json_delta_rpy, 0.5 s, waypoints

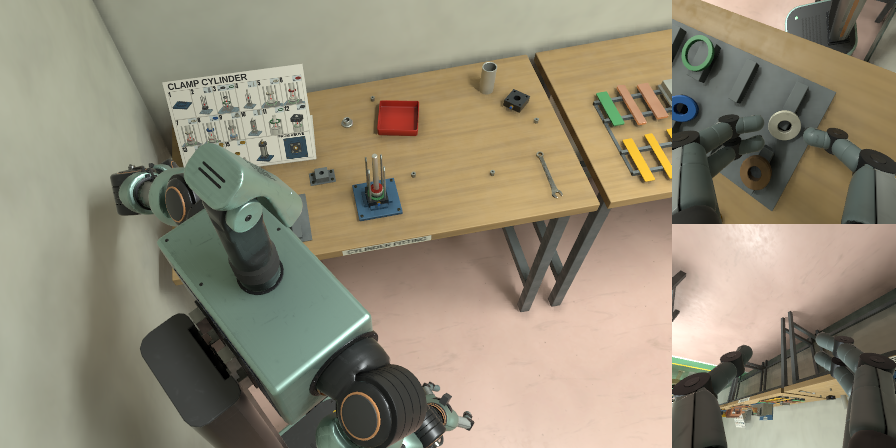R 283 -207 947, 52 12 -85, -23 97 0, 70, tips 0 -44 145, 12 43 147, -12 43 147. L 142 597 880, 15 -43 -89, -97 8 -21, 38, tips 0 28 130, 12 -27 131, -12 -27 130. Base. Camera -69 -425 2317, 28 47 -84, 77 -63 -9

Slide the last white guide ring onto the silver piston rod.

{"right": {"position": {"x": -0.1, "y": 0.0, "z": 0.0}, "rotation": {"roll": 0.0, "pitch": 0.1, "yaw": 0.0}, "thumb": {"thumb_x": 0.0, "thumb_y": 0.7, "thumb_z": -0.3}, "index": {"index_x": 0.0, "index_y": -0.2, "index_z": 0.0}, "middle": {"middle_x": 0.0, "middle_y": -0.1, "middle_z": 0.0}}, "left": {"position": {"x": 2.9, "y": -3.8, "z": -15.5}, "rotation": {"roll": -1.6, "pitch": -0.9, "yaw": 0.1}, "thumb": {"thumb_x": 0.0, "thumb_y": -0.1, "thumb_z": 0.0}, "index": {"index_x": 0.0, "index_y": -0.1, "index_z": -0.1}, "middle": {"middle_x": 0.0, "middle_y": -0.1, "middle_z": -0.1}}, "base": {"forward": 0.1, "left": 0.0, "turn_left": 0.0}}
